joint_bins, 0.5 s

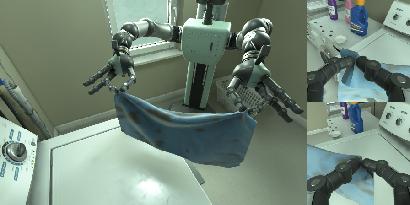R joints 116 15 -115 33 -21 22 -156, 937 -147 1194, 87 42 -27, 43 -90 -1, 1, tips 0 -7 142, 23 103 129, 0 12 142, -23 103 128. L joints 125 10 -129 34 -33 10 -138, 933 217 1229, 95 -3 -31, -3 -100 -1, 1, tips 0 5 141, 23 -103 129, 0 -14 143, -23 -103 128. Torso joints 540. Camera 1307 128 1537, -68 -29 -67, -37 93 -3

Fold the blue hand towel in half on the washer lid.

129 130 128 132 128 126 128 0 128 128 128 128 128 128 128 128 128 128 128 128 128 129 128 130 128 127 128 0 128 128 128 128 128 128 128 128 128 128 128 128 128
